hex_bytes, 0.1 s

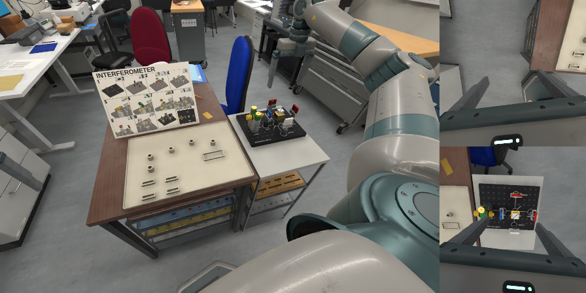R 278 361 691, 0 100 0, 99 0 17, 123. L -541 403 191, 0 100 0, 87 0 50, 128. Camera 1340, 0 74 67, 100 0 0

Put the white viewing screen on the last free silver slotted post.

8407EF7D0800800800000800800800800800800000
